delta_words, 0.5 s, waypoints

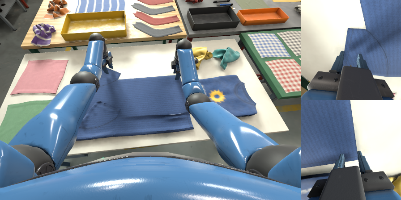R 170 705 564, 0 100 0, -11 0 99, 41. L -278 705 610, 0 100 -1, -44 0 -90, 42. Base. Head 0 62. Camera 1536, 0 88 47, 100 0 0

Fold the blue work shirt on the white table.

R right 3 down 16 away 4 tipaway 0 L right 1 down 16 away 3 B500500500
